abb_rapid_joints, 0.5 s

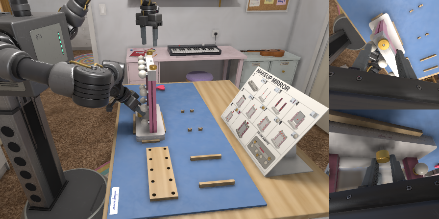R joints 81 17 -99 116 -58 -41 136, 480 4 875, 44 40 -81, -67 74 0, 24. L joints 141 7 -130 91 -57 50 51, 513 118 1171, 0 -1 -100, 87 -49 1, 50. Torso joints 713. Base. Camera 672 -888 1386, -8 87 -48, 100 9 0
T_ROB_R: MoveAbsJ [81.5,16.7,-99.4,116.1,-57.7,-40.7,136.0], vmax, fine, tool0;
T_ROB_R: g_MoveTo 24.5;
T_ROB_L: MoveAbsJ [140.6,7.2,-130.1,91.2,-56.9,50.0,51.5], vmax, fine, tool0;
T_ROB_L: g_MoveTo 50.3;
Set_torso [712.9];
Set_base [0.0,0.0,0.0];

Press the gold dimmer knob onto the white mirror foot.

T_ROB_R: MoveAbsJ [81.1,16.8,-99.5,116.0,-57.3,-41.0,135.4], vmax, fine, tool0;
T_ROB_R: g_MoveTo 0.0;
Set_base [-0.1,-0.1,0.0];
